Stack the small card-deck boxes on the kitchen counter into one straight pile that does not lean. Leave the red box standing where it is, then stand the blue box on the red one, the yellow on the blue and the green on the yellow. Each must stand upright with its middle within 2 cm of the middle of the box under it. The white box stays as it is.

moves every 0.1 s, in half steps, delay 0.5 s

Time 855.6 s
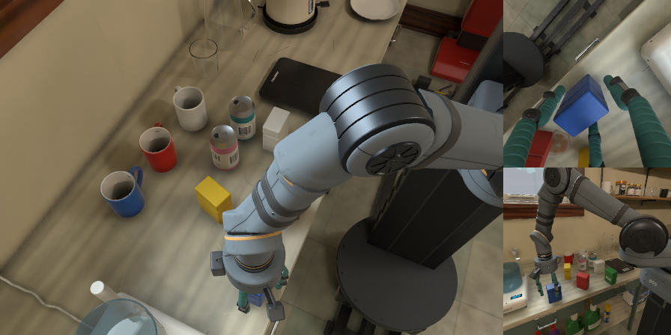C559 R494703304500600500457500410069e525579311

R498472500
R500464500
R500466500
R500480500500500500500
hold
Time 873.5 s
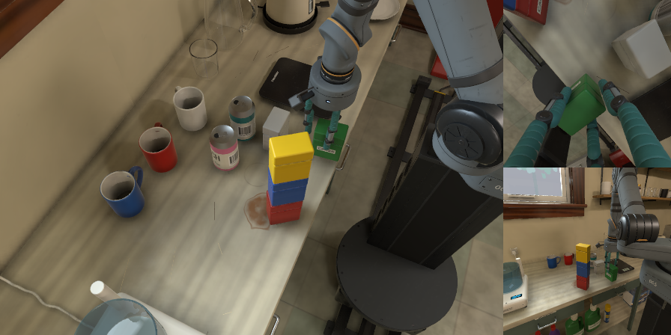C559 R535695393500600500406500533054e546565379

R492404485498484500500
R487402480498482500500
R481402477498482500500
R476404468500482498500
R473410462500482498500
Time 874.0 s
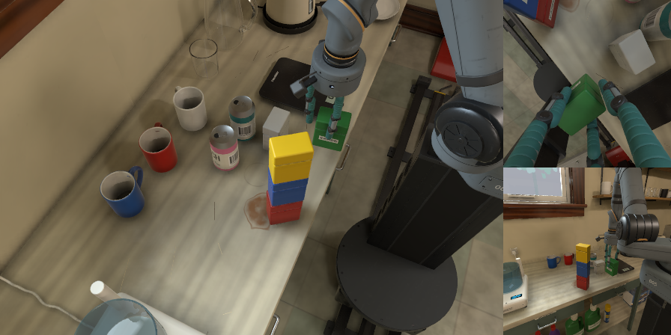C559 R534679392500600501404500528054e555553367

R468412457498482500500
R462414456498482500500
R462416454498482500500
R461416450498482500500
R456420441500482500500
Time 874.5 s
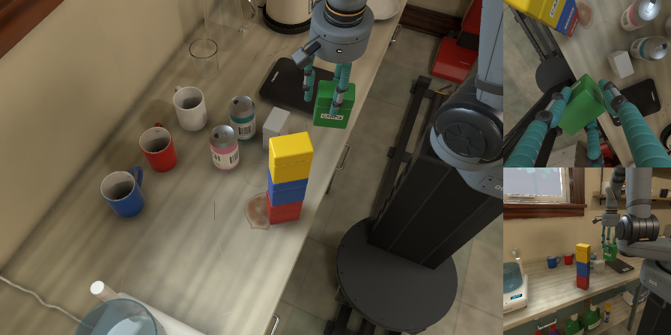C559 R529649384500600501400500510054e567545350

R451430432500482500500
R448452426498484500500
R448476426498484500500
R454506437498488500500
R466532455500494502500
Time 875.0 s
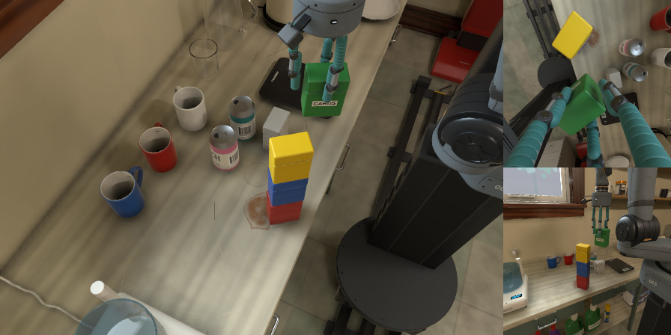C559 R518626370500600501400500493054e570544343

R483538475
R499532492
R504526501
R502522500
R500512500
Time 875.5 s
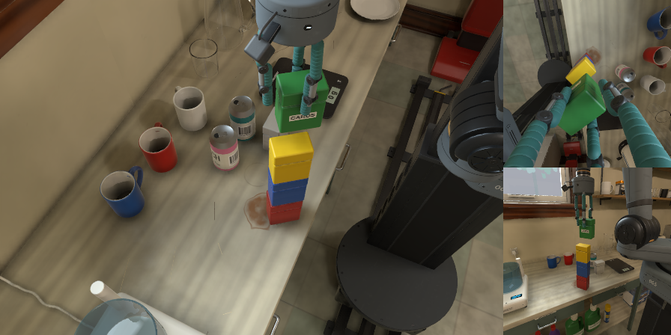C559 R507621354501600500402501481054e563546339

hold
hold
R500502500498500500523
R500500500
hold
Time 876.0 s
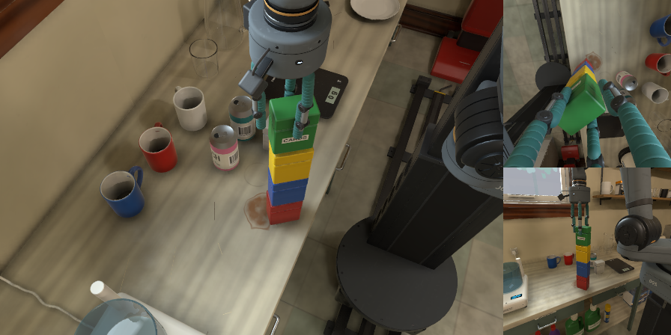C559 R506629352500600500402500481055e563546338

hold
hold
hold
hold
hold
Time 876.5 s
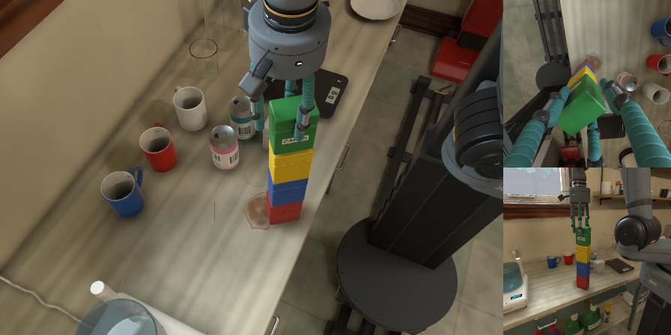C559 R506629352500600500402500481068e563546338

R502478500500500500540
R502454500500500500540
R501428494500500500540
R501416482500500498540
R509434451500500498536
R519462420
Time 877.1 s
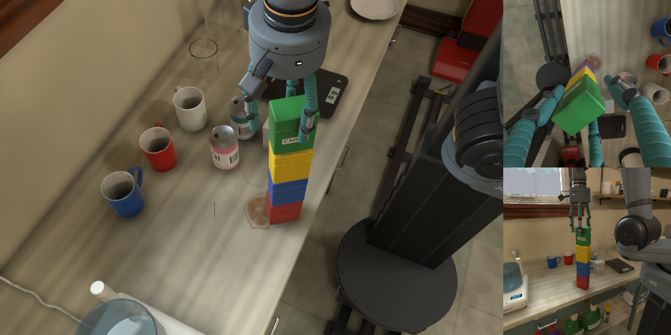C559 R506625352500600500402500481081e563546338

R530482405
R531496411
R523500437
R514500462
R506500483
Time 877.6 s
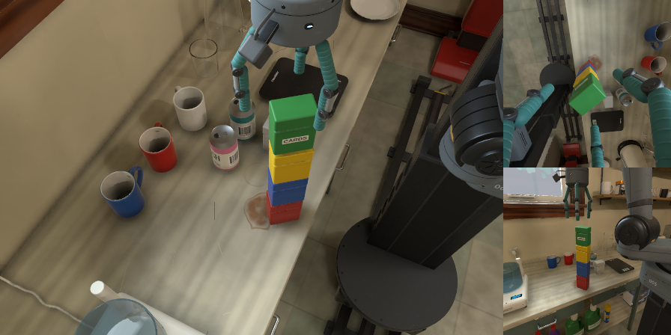C559 R508610342500600500402500481119e566545335

hold
hold
hold
hold
hold
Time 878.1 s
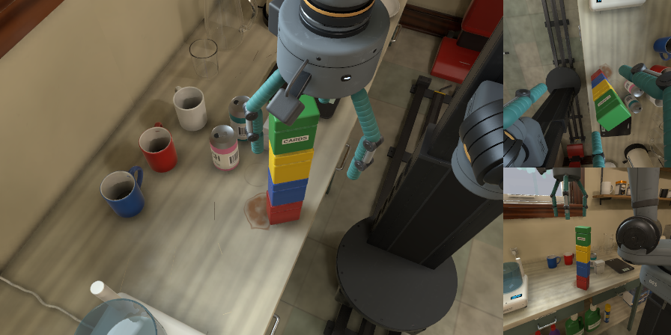C559 R514609327500600500402500481128e572545329

hold
hold
hold
hold
hold
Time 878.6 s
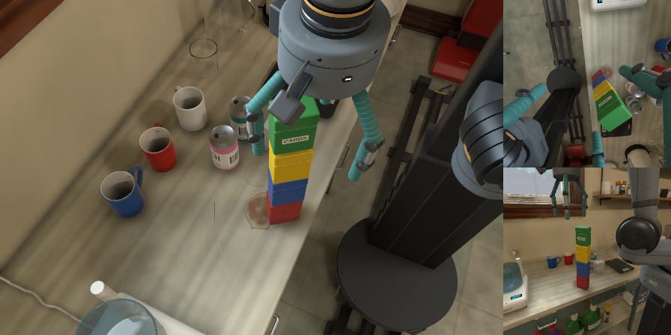C559 R514609327500600500402500481128e572545329

hold
hold
hold
hold
hold
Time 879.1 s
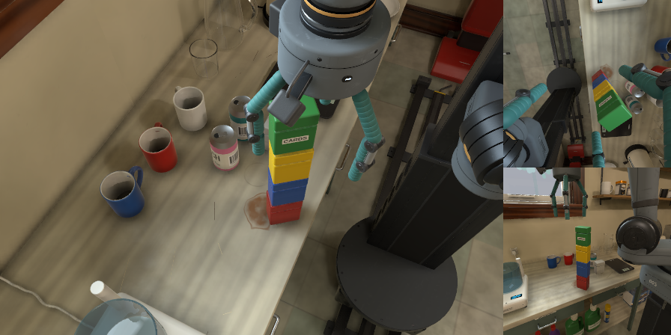C559 R514609327500600500402500481128e572545329

done
